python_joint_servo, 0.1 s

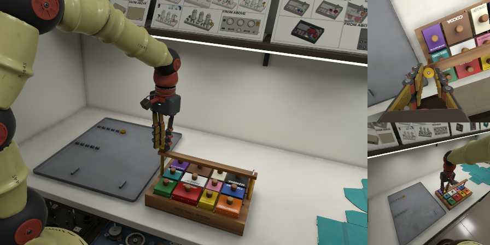R joints -8 -5 27 98 0 60 2, 512 74 1042, -1 0 -100, 11 -99 0, 23. Torso joints 146. Base. Camera -55 -549 1545, 65 61 -45, 71 -70 6
arm.servo_j([-0.147, -0.081, 0.469, 1.704, 0.006, 1.051, 0.033])
arm.gripper.move(0.023)
torso.move(0.146)
base.move(0.000, 0.000, 0.000)

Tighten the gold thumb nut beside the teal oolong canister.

arm.servo_j([-0.147, -0.081, 0.468, 1.704, 0.006, 1.051, 0.406])
arm.gripper.move(0.000)
